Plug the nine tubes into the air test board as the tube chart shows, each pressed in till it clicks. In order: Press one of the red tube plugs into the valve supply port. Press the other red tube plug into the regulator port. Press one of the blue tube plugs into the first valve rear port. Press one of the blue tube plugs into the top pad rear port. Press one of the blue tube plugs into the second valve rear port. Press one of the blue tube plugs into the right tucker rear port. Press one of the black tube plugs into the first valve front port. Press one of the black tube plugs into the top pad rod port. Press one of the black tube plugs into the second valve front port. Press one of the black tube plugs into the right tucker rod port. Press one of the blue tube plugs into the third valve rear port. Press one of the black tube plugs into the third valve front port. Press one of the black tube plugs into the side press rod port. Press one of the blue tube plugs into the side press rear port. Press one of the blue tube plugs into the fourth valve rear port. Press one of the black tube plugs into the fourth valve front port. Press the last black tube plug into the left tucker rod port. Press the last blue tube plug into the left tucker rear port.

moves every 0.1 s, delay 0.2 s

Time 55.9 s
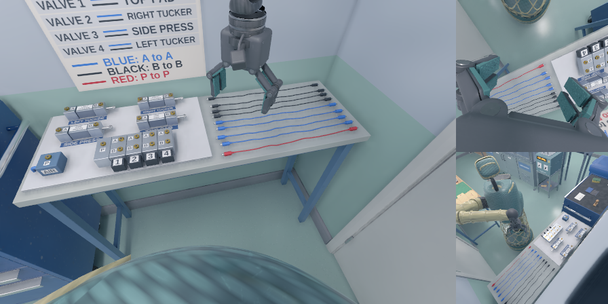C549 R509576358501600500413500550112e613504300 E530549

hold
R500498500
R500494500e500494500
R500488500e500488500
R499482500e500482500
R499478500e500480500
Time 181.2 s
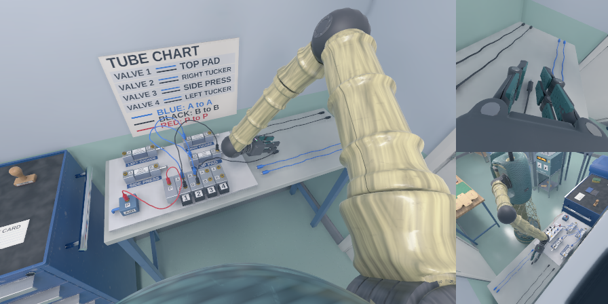C547 R549676429578541548553500415028e562547383 E482547

hold
hold
R506509500
R511518500
R511520500500501500500e504515503
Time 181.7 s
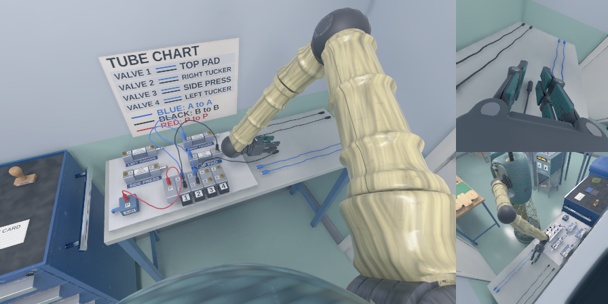C547 R549675429578541548553500415028e562547383 E482547

R507516500e502515503
R504513500e502511502
R502510501
R501506500
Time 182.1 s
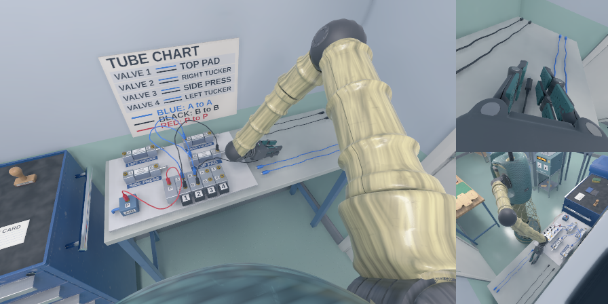C547 R553683428578541547552500415028e562553384 E482547

hold
R500503500500500500490
R500503500499500500490
R500502500499500501490
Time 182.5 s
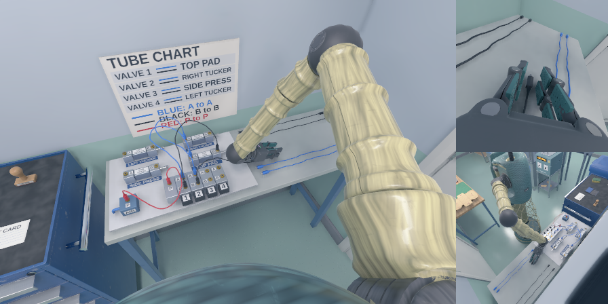C547 R554686429578540548552500415028e562556385 E482547

R501502499499500501480
hold
hold
hold
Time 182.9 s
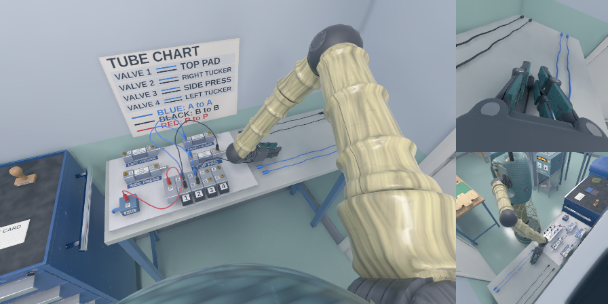C547 R554686429578540548552500415018e562555384 E482547

hold
hold
hold
hold
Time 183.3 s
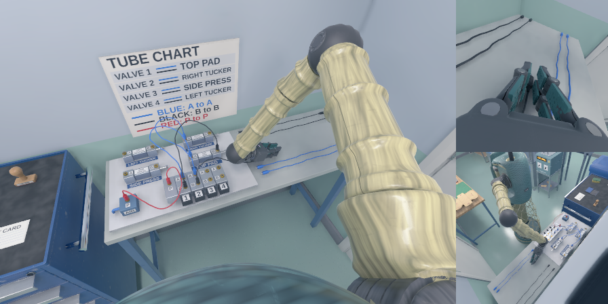C547 R554686429578541548552500415014e562555384 E482547

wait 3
R499489500500501501500
R495474500500502503500e510479495
R484463503500507509500e519471492
R473460506500512516500e521472491
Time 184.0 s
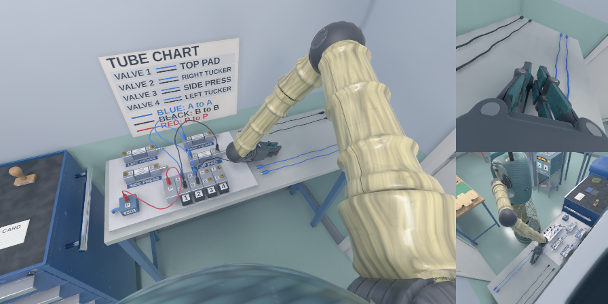C547 R553683429578541547552501414014e563554383 E482547

R464462509500515520500e522476491
R461465510501517523500e523482491
R461466511501518524500e522487492
R460465511501518524500e521491493
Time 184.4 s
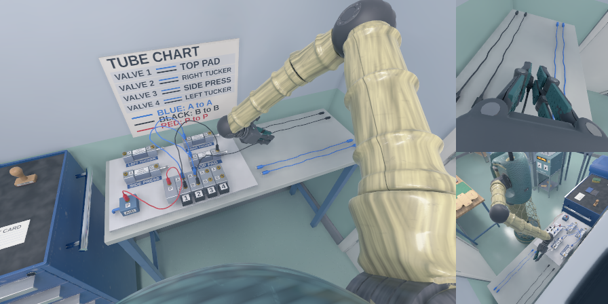C547 R541667432573560534534512407014e571543380 E482547

R460465510501517524500e520492493
R459466510500516525500e519495494
R459469511500515525500e518499495
R460474512500513525500e518504496
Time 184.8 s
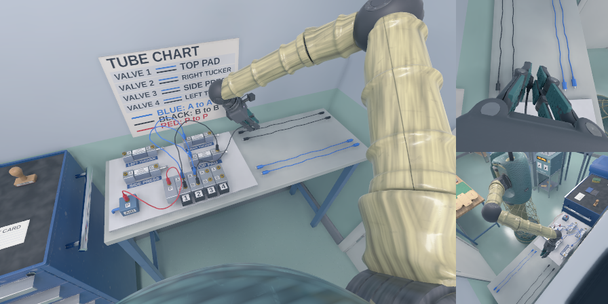C547 R524652436554582518503520402014e580538377 E482547

R461482513499509527500
R463488514499505527500
R465496514499502527500
R466503515499498527500e523528500
